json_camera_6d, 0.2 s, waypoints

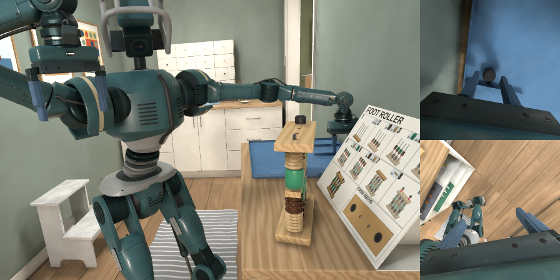R -271 -61 566, 7 97 25, -67 23 -71, 110. L 552 40 1181, 7 97 25, -99 4 11, 45. Base. Camera 408, -7 -97 -25
{"right": {"position": [-0.271, -0.061, 0.566], "rotation": [0.742, 0.116, -0.661, -0.667, 0.227, -0.709], "gripper": 0.110}, "left": {"position": [0.552, 0.040, 1.181], "rotation": [-0.093, 0.252, -0.963, -0.993, 0.043, 0.107], "gripper": 0.045}, "base": [0.000, 0.000, 0.000]}

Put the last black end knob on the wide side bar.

{"right": {"position": [-0.271, -0.061, 0.566], "rotation": [0.742, 0.115, -0.661, -0.667, 0.227, -0.709], "gripper": 0.110}, "left": {"position": [0.554, 0.044, 1.182], "rotation": [-0.092, 0.252, -0.963, -0.993, 0.044, 0.106], "gripper": 0.045}, "base": [0.000, 0.000, 0.000]}
